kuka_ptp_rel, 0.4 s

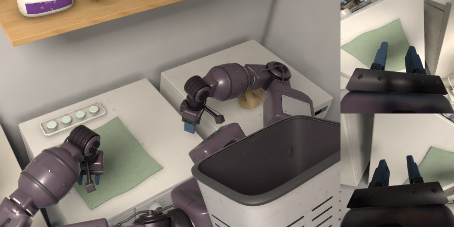R joints 102 66 -54 132 97 -101 57, 539 -132 148, 2 -1 -100, -53 85 -2, 40. L joints 68 89 -19 137 101 -102 39, 510 283 156, 2 2 -100, 49 87 2, 41. Torso joints 115. Camera -180 498 1123, 58 -42 -70, -55 -83 5

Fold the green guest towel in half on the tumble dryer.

R: PTP_REL {A1 0.93, A2 -6.87, A3 -2.05, A4 -1.06, A5 -3.12, A6 -0.41, A7 -10.68}
L: PTP_REL {A1 -1.66, A2 -1.37, A3 -0.30, A4 1.01, A5 -2.59, A6 0.43, A7 -13.81}
